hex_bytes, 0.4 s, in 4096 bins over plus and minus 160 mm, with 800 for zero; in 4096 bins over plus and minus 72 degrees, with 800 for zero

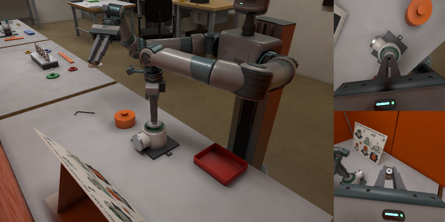R -289 337 937, -25 56 -79, -95 0 30, 22. L -50 533 816, 0 100 1, 3 -1 100, 9. Base. Camera 665, 0 52 85, 100 0 0

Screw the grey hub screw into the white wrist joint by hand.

800800800800800800FFF8018018008057EDD4EFFF800800800
